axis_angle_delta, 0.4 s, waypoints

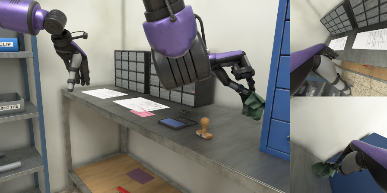R 646 -843 1033, -21 -65 -73, 31 -76 57, 0, tips 27 72 216, 29 96 218, 12 79 110, -17 75 98, -39 74 89. L 765 -24 1009, 0 0 -100, -100 0 0, 168, tips 26 19 216, 37 -182 218, 7 -183 219, -22 -184 213, -49 -181 180. Camera -349 -502 1207, 97 11 -22, 11 -99 1

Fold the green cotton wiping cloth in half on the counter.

right position: 0.1 3.2 -1.9; rotation: 0.06 -1.00 0.05 2.4; gripper: 0.0; thumb: 0.1 1.5 -0.5; index: 0.2 -1.5 -0.6; middle: 0.0 0.0 0.0; ring: 0.0 0.0 0.0; little: 0.1 -0.1 0.0
left position: 0.0 0.0 0.0
